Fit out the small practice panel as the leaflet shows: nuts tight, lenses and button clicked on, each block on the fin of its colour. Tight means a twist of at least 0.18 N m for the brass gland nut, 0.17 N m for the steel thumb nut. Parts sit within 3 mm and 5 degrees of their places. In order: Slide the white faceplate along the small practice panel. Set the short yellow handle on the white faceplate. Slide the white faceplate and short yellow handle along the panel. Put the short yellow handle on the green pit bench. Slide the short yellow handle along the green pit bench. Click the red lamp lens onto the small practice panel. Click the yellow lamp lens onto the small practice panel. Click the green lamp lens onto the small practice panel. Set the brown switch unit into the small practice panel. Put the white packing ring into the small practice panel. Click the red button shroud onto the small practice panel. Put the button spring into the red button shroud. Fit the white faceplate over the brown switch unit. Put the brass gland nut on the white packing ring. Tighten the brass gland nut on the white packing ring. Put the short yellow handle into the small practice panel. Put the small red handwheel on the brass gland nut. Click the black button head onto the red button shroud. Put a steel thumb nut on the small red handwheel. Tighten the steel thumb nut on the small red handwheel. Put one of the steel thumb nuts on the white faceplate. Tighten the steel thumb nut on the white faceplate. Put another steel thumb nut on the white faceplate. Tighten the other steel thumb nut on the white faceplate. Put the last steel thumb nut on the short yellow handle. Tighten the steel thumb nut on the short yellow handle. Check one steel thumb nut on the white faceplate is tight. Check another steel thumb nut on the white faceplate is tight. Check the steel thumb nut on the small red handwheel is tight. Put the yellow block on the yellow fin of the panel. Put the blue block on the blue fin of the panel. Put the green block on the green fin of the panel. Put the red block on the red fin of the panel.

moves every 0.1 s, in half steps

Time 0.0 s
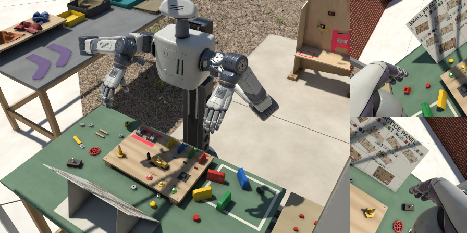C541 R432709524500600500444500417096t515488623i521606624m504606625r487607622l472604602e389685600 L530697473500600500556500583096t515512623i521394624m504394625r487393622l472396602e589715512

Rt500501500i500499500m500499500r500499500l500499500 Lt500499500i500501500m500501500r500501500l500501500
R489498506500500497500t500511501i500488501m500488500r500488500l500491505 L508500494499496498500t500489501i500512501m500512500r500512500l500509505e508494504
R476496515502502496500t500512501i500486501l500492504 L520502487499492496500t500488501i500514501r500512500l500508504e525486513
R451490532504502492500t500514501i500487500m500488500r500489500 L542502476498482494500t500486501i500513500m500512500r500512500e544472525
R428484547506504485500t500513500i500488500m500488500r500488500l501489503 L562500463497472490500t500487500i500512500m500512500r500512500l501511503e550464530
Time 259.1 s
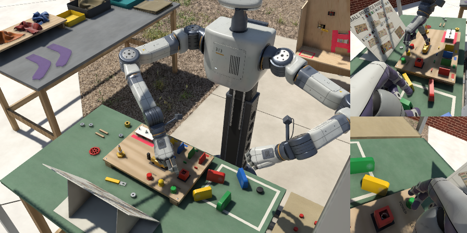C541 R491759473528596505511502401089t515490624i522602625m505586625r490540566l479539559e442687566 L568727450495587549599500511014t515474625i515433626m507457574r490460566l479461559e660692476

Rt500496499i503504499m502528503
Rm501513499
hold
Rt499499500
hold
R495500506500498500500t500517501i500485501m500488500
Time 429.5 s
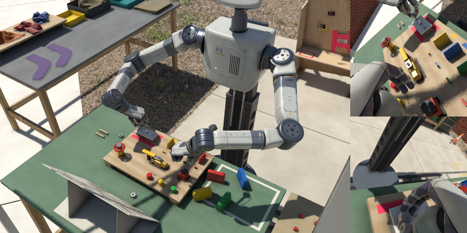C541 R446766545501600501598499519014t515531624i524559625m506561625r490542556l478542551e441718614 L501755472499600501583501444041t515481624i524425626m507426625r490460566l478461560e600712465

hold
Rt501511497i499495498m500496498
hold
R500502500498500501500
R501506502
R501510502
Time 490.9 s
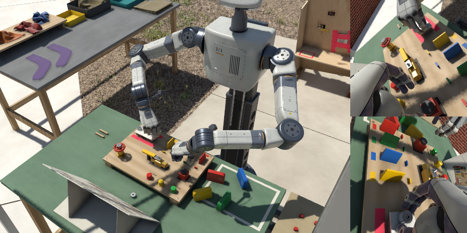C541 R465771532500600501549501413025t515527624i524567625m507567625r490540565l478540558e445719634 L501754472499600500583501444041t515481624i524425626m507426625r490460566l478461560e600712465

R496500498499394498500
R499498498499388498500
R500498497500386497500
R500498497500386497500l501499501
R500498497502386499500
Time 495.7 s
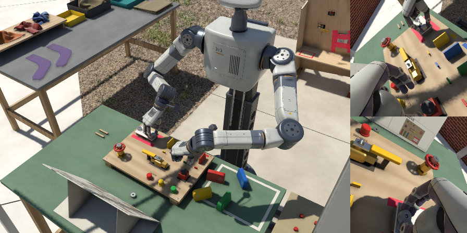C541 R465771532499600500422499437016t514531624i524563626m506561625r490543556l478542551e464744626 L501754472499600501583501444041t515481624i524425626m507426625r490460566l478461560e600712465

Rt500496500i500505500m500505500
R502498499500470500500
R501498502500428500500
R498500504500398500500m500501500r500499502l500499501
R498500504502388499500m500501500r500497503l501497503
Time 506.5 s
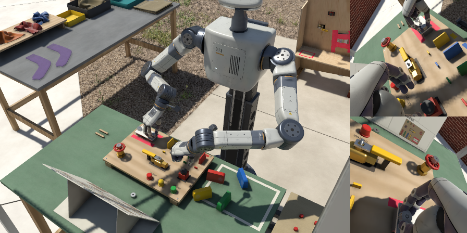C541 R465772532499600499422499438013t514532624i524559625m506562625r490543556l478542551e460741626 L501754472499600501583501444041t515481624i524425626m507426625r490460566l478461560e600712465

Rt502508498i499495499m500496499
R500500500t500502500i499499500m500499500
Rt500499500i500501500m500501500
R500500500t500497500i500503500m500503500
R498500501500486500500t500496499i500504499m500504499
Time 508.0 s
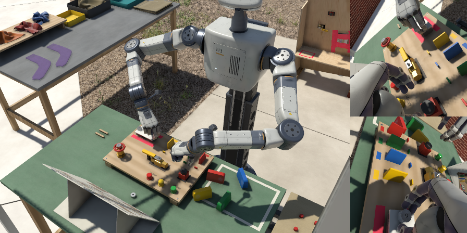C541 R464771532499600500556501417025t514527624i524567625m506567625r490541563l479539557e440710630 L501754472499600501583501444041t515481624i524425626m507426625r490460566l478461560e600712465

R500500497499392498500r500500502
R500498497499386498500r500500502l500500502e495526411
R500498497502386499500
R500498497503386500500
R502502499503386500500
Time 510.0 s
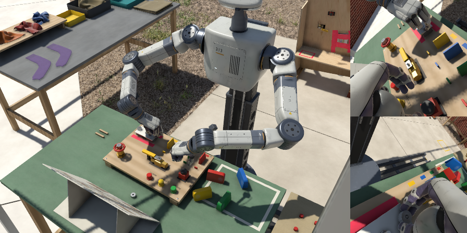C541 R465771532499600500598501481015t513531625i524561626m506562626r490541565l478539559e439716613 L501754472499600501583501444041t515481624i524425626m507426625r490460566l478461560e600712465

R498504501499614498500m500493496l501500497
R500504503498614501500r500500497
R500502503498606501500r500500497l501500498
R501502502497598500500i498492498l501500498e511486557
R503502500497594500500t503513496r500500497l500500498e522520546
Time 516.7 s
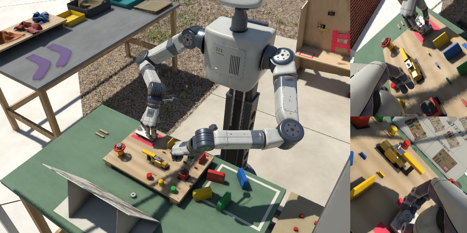C541 R466772532500600500457500410014t513533624i526562626m505563625r490542556l478542551e455732635 L501754472499600501583501444041t515481624i524425626m507426625r490460566l478461560e600712465

R496502501500596503500
R497502500500556500500
hold
R498502501
hold
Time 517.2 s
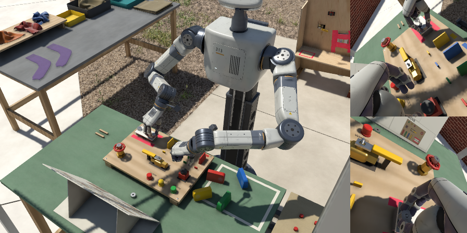C541 R466772532499600499423499437013t517533624i524561625m505561625r490542556l478542551e464744626 L501754472499600501583501444041t515481624i524425626m507426625r490460566l478461560e600712465

hold
R498500501t500510497i498494498m500494498r500501500
R498498501t500504499i499498499m500498499
Rt500499500i500501500m500501500r500499500
R498498501500494500500t500497500i500503500m500503500r500499500
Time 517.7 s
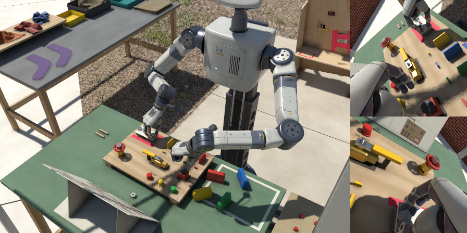C541 R466772532499600500423500437016t517532624i525563625m505562625r490542556l478542551e464744626 L501754472499600501583501444041t515481624i524425626m507426625r490460566l478461560e600712465

R498498501500458500500t500496500i500504500m500504500
R498500501500418500500
R498500501500394500500m500502500
R498498501499390498500t499499500r500499502l500499501
R498498501499392498500
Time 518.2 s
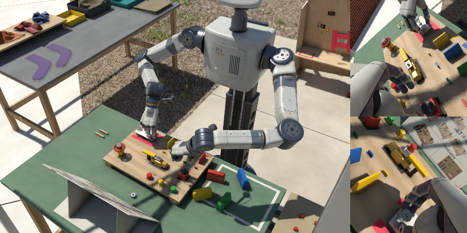C541 R465772533499600501485501401023t516529624i524566625m505566625r490541557l478541552e452727636 L501754472499600500583501444041t515481624i524425626m507426625r490460566l478461560e600712465

R499498498499396498500l500499501e439402496
R499498498499400498500m501501500r500500502l500500502e446416476
R496498498500404497500t499499500
R497500500500404497500r500501504l501498503
R500500497500396497500i499500500r500500504l501498503
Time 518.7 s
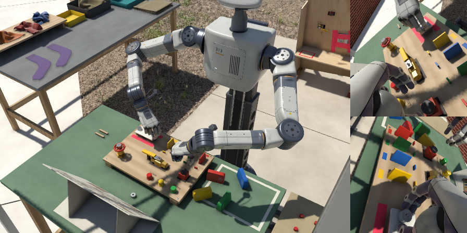C541 R464772533499600501565501424024t515528624i524566625m506567625r490541561l478539555e442713631 L501754472499600500583501444041t515481624i524425626m507426625r490460566l478461560e600712465

R500500497499390498500r500500504l501499503
R501500494500388497500
R500500497502388499500t500499500r500500502l500500502e497520397
R500500497502388499500r500500502e495504394
R499500498501386502500l500500502
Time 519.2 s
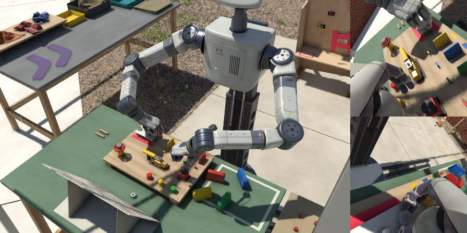C541 R464772532500600499600500508025t515527624i523567625m506567625r490541565l478539558e440718609 L501755472499600501583501444041t515481624i524425626m507426625r490460566l478461560e600712465

R499504498501388502500
R499504498503406500500e506490418
R499504498503448500500
Ri501501500
Rt500500501
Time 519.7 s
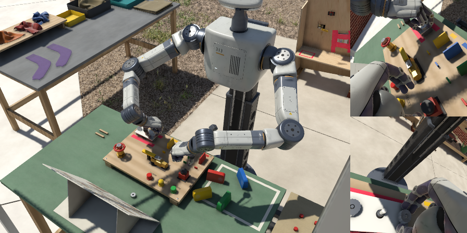C541 R464772531501600500582500557025t515527624i524567625m506567625r490541566l478539559e441717593 L501754472499600501583501444041t515481624i524425626m507426625r490460566l478461560e600712465

R498504501501500502500
Rt500503500i500496500m500495500
R500504500t500505500
Ri500495500m500495500
Rt500505500i499500500m500500499
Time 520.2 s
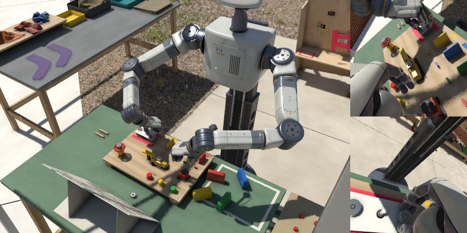C541 R464771531500600500582500557018t515530625i524564626m506563626r490541566l478539559e441717593 L501754472499600501583501444041t515481624i524425626m507426625r490460566l478461560e600712465

R500504500500506500500t500505500
R500504500500540500500t500505500
R500506503500580500500t500506500
R499506506500606500500t501504499i500498500
R500506507500614500500t504511496i500494498m500496499r500500499l501500499e492490602
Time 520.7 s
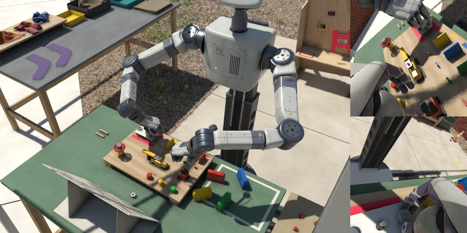C541 R464771531499600500600501509016t511533625i523565626m506564625r490541566l478539559e440717603 L501754472499600501583501444041t515481624i524425626m507426625r490460566l478461560e600712465

R500506507500616500500t507519493i499490497m500492497r500500497l501500497
R501504504500614500500t508522492i498490497m500491497
R502504506499614498500i498490497r500500497l501500497
R505504506499614498500t506522492r500500497l501501498
R506504508499608498500r500500497l501501498
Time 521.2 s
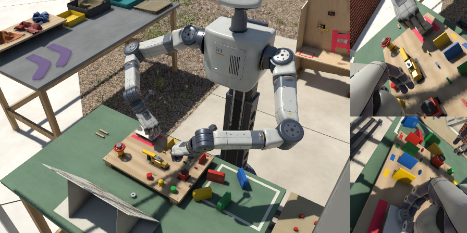C541 R464772532499600500564501423010t511537623i524564625m506560624r490540561l479540555e440711627 L501754472499600501583501444041t515481624i524425626m507426625r490460566l478461560e600712465

R508504507499600498500r500500497l500500498e512488556
R508504504499596498500l500500498e526526548
R508504501499594498500t508518493r500501497l500501498e544568535
R507504502500598500500e556592520
R504502502500606500500t512518494m500493497l500501498
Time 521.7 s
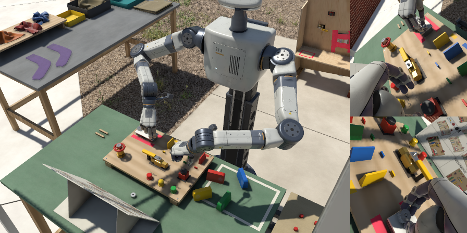C541 R464772533499600500487500401010t504538622i525564625m507562624r491541558l478541552e447719637 L501754472499600501583501444041t515481624i524425626m507426625r490460566l478461560e600712465

R504502502500614500500t512519494r499501498l500501499
R507502500498616501500l500501499
R507502500498602501500
R506500501500564500500i497490497m499492497r499502499
Rt517515496
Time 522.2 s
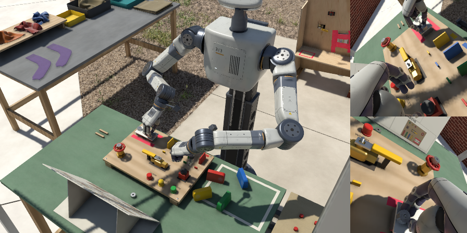C541 R465772533499600500423499436003t502543620i524562625m506560624r490542556l477542551e462742627 L501755472499600501583501444041t515481624i524425626m507426625r490460566l478461560e600712465

hold
R508500497500502500500
R508502497i498489497m500494498
hold
hold
R508500497t513510497i498492497m500496498r500500501l502499501
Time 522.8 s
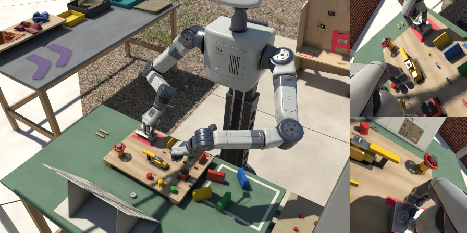C541 R464772533498600500422499437001t503544621i524562625m506558623r490543556l476542551e462743627 L501754472499600500583501444041t515481624i524425626m507426625r490460566l478461560e600712465

Rt513497501i499498499m500502500r500499505l502498504
R509498496t512486503i499503500m500508501l502499505
R509498496499498498500t512483504i499505501m500509502r500497507l502498506
R509498496499468498500i499505501r500498506l501499504
R506500495499428498500t509492502i500504501l501499503
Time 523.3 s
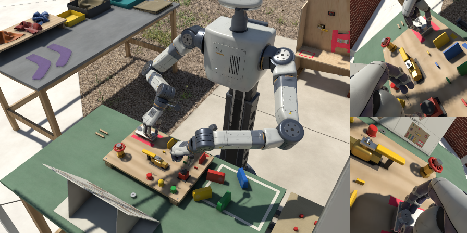C541 R466772532499600500431499427024t514528624i523567626m506567625r490540564l478539559e461741627 L501754472499600501583501444041t515481624i524425626m507426625r490460566l478461560e600712465

R498500501500398500500t502498500
R497500502500388497500
R497500502500392497500i501501500
R499502498499402498500e451416505
R499502498499418498500i500499499
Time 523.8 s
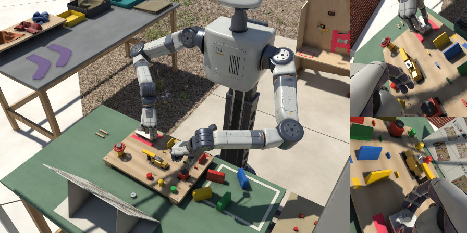C541 R465772533498600501513501401025t515527624i524568626m506566625r490540566l478538559e446719636 L501754472499600501583501444041t515481624i524425626m507426625r490460566l478461560e600712465

R497502500498452497500
R497502500498480497500t500499501i500499500
R500502500t500501500m501500500
R500502500t500506499i500497500m500497499r500501499l501501499
Rt499501500m500498500r500501500l501501500
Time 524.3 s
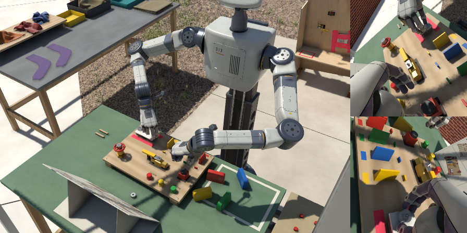C541 R465772533499600500527500404021t516530624i524566625m506565625r490540565l478539559e444715635 L501754472499600501583501444041t515481624i524425626m507426625r490460566l478461560e600712465

Rt499503500i500495500m500496500
Rt499502501i500496500m500501501l501500501
Ri500495500
Rt500504500i500495500
Rt500505500i500499500
R500504500500502500500t500506500
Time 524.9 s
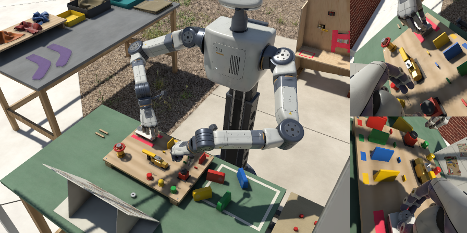C541 R465771533500600500527500404017t515532625i524562626m506566626r490541566l478539560e444715635 L501754472499600501583501444041t515481624i524425626m507426625r490460566l478461560e600712465

R500504500500528500500t500507499i499500499e514522509
R500506500502566499500t501508497i499494498m500496498l501500500e530548513
R502506499500594500500t502518493i498488496m500491496r500500497l501500498
R500504497498602501500t505528488i497483494m499486494
R499504498498606501500t507529488m499485494l501500497
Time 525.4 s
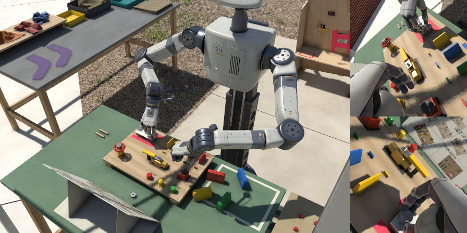C541 R466772533500600500467500406013t507534623i524557624m506566625r491540564l478539558e451726636 L501754472499600501583501444041t515481624i524425626m507426625r490460566l478461560e600712465

R496504498498604501500r499500497
R494502499498578501500i497489496r499500497l501501498
R492502503501542502500l501501498
Rr500500497l501501498
Rt517527490l500501498
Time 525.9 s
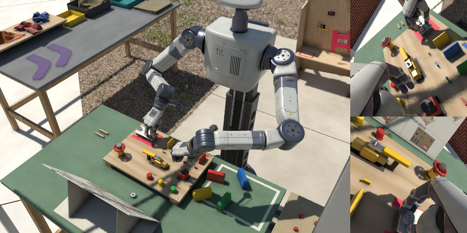C541 R467772532500600500431499427010t499536622i525553623m506568625r490540560l478540554e461741629 L501754472499600501583501444041t515481624i524425626m507426625r490460566l478461560e600712465

Rr500501497l500501498
Rt517526491i497493497
R486502505t516515496i498498499m500488496r500500501l501499501
Rt515499501i499508501m500495499r500499505l501499504
Rt515491503i500514502m500499500r499500507l501499505
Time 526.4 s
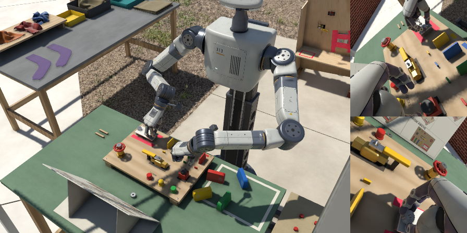C541 R467772532500600500431500427013t507534623i524555624m506569625r491540561l477540556e461741628 L501754472499600501583501444041t515481624i524425626m507426625r490460566l478461560e600712465

R485502506500504500500t513491502i500515502m500499500l501499504
R484502505i500516502r500500504l502499503
Rt501496500i499512502m500497500r500500502
Ri499503500m500498499
R498498501m500499500
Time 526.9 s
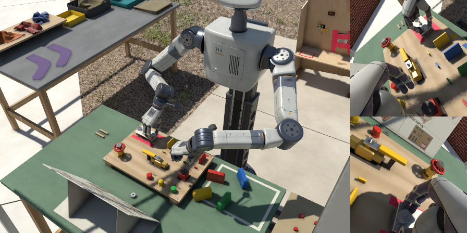C541 R465772533500600500430500428028t515525624i524568625m506567625r490540566l478539560e460741629 L500754472499600501583501444041t515481624i524425626m507426625r490460566l478461560e600712465

R502486499t500501500
R502474499m500501500
R500468500m500501500
R500474500i500499500
R500484500
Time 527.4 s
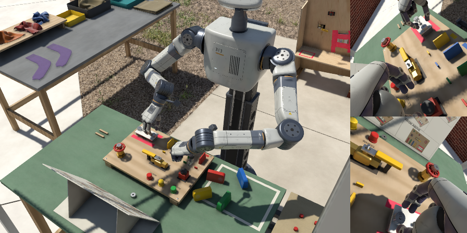C541 R465766533500600500430500429027t515526624i524568625m506568625r490540566l479539560e459740627 L501754472499600501583501444041t515481624i524425626m507426625r490460566l478461560e600712465

hold
hold
hold
R496490488t500497500i500503500m500503500 L511496492501492502500
R491480469500498500500t500494500i500506500m500506500 L524490479502480506500
R482478433500496500500 L546488458505464514500
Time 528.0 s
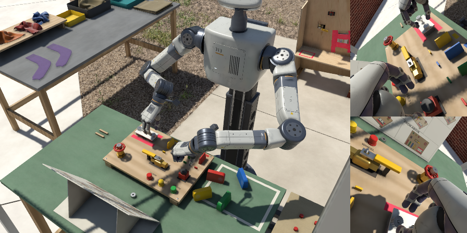C541 R465764530500600500430500428033t515523624i524570625m506571625r490540566l479539560e459741624 L503753471498600501586502449041t515481624i524425626m507426625r490460566l478461560e604712464

R476484405500494500500 L562492443509452518500
R473492388500492500500 L573496434509444521500
R470496385500492500500 L575496433507442522500
R469502386500492500500 L573496437503440523500e619490525
R469506386498494501500 L572498440500440523500
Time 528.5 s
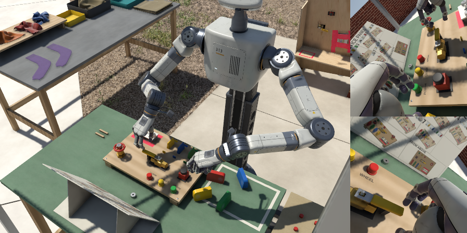C541 R458762504500600501435501424039t515520624i524573625m506574625r490540566l479539560e458742599 L519752455479598501598521493041t515481624i524425626m507426625r490460566l478461560e632713468

R469510383498494501500 L572498440498442524500
R469512380498492501500 L573500437497440522500
R471514379498492501500 L572500436494440522500
R470518382498492501500 L570498437491442522500
R471528386498494501500e521466409 L564498442490446520500
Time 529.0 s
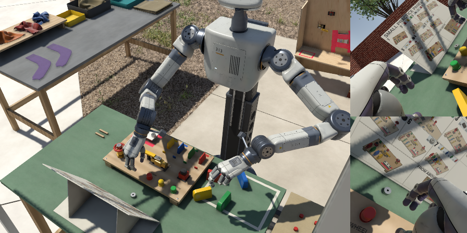C541 R450765475500600501440501420039t515520624i524573625m506574625r490540566l479539560e462737574 L536751439464592483583540539041t515481624i524425626m507426625r490460566l478461560e653712478

R473542395498494501500e524464416 L556500448491450517500
R479560416498496501500 L541502459492462513500
R485572441498496501500 L528500471493474508500
R491566469 L515500486
R494548489
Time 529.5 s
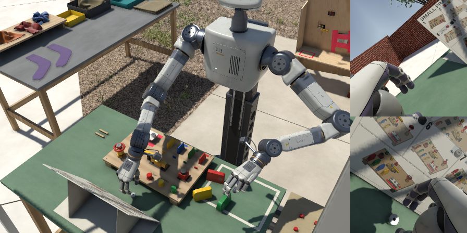C541 R446778456500600501444501417039t515520624i524573625m506574625r490540566l479539560e469731558 L546751429462587467565550557041t515481624i524425626m507426625r490460566l478461560e658720486

R498526501 L500500500500498500500
R500512503
hold
L500500500
hold
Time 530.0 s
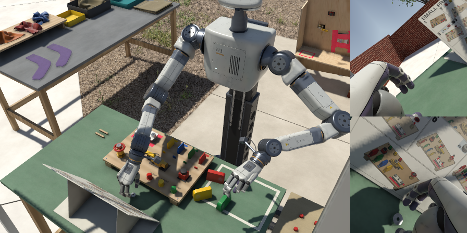C541 R445782456500600500443500418039t515520624i524573625m506574625r490540566l479539560e470732558 L546750429463587467564550558041t515481624i524425626m507426625r490460566l478461560e658720486

R500506500t500504500m500499500
R501516502497500500500t501513498i500495500m500495499r500501498l500501498
R503526500t500505500i500499500m500498500r500501500l500500499
R501530502t501513497i499493499m500494498r500500498l500500498
R501528502t500501500i500499500m500499500r500500501l500500501
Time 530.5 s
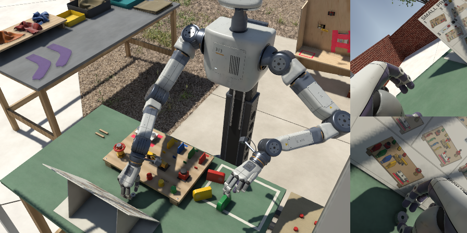C541 R446787456500600499443499418022t516532623i523569625m506569624r490540565l479539558e471733558 L546750429463587467564550558041t515481624i524425626m507426625r490460566l478461560e658720486

R501524502t499495501m500500501
R501514502t499491502
hold
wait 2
Rt500498500
Rt500505500i500496500m500495500
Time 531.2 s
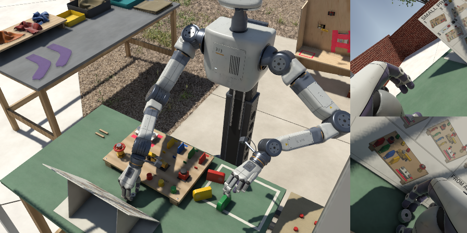C541 R446789456500600499443499418030t515525624i524569625m506570625r490541566l478539560e472734558 L546750429463587467564550558041t515481624i524425626m507426625r490460566l478461560e658720486

hold
Ri500496500m500495500
Rt500504500i500496500m500495500
Rt500504500i500496500m500495500
Rt500504500i500496500m500495500
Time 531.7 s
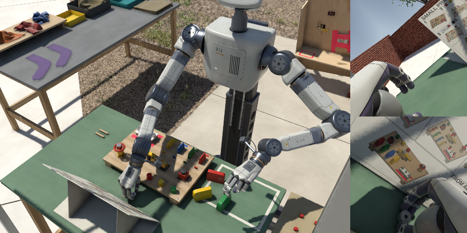C541 R446789456500600499443499418017t515530625i524563625m506562626r490541566l478539560e472734558 L546750429463587467564550558041t515481624i524425626m507426625r490460566l478461560e658720486

R499502498t500505500i500496500m500494500
Rt500502499i499500500m500499499
Rt500507498i499499499m500498498r500500499l500500499
Rt501512496i499497498m500497497r500500497l501500497
Rt501513497i500495499m500495498
Rt501512497i500495499r500500497l501501497
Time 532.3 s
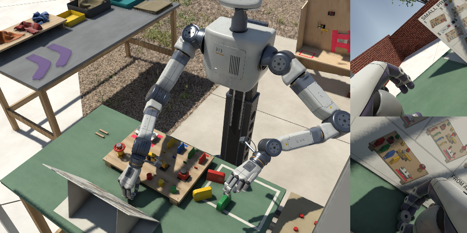C541 R446789456500600499443499418015t515532624i523562625m506561625r490541563l479539557e472734558 L546750429463587467564550558041t515481624i524425626m507426625r490460566l478461560e658720486

Rr500500497l501500498
Rm499494498l500500498
Rt501510497r500500497l500500498
hold
R500498500r500501497l500501498
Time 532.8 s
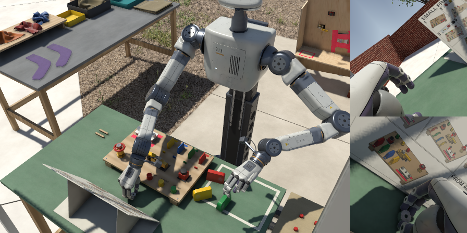C541 R446789456500600499443499418014t515532624i524562625m506560625r490540559l479540554e472734558 L546750429463587467564550558041t515481624i524425626m507426625r490460566l478461560e658720486

R500492500
R500482500
R500470500t500510497i499494498r500501498l500501498
R500460500
R501456502
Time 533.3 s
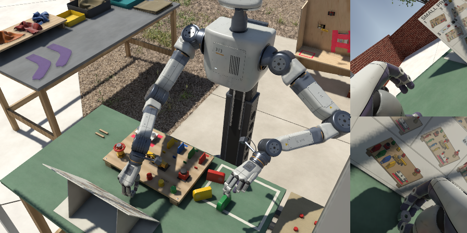C541 R446784456500600499443499418014t515532624i524562625m506560625r490542556l478541551e470733559 L546750429463587467564550558041t515481624i524425626m507426625r490460566l478461560e658720486

R500462500
R500478500
hold
hold
hold
R504492505500490500500
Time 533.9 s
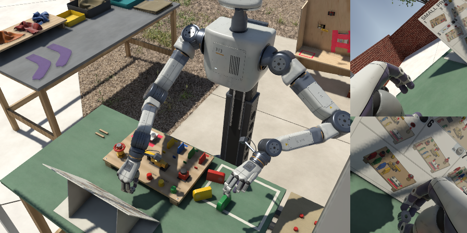C541 R446779456500600499443499418014t515532624i524562625m506560625r490542556l478542551e469732559 L546750429463587467564550558041t515481624i524425626m507426625r490460566l478461560e658720486

R506482511500478500500
R513476520500458500500
R519476528502440499500
R525476533502428499500
R525476533499426498500
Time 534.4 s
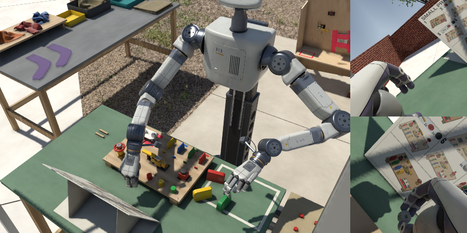C541 R449774462500600500478500402014t515532624i524562625m506560625r490542556l478542551e463732566 L546750429463587467564550558041t515481624i524425626m507426625r490460566l478461560e658720486

R528478534499426498500
R527478535500426497500
R528478534502426499500
R527480535502424499500
R527480535500424497500
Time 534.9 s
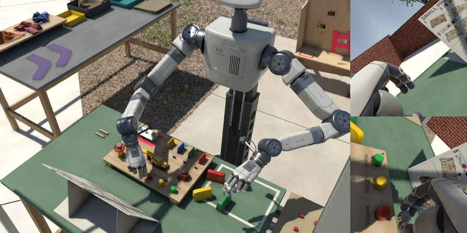C541 R456769470500600500540500408014t515532624i524562625m506560625r490542556l478542551e457729570 L546750429463587467564550558041t515481624i524425626m507426625r490460566l478461560e658720486

R525480533500424497500
R527482532500426497500
R530482533500426500500
R530484533500426500500
R528482534502426499500
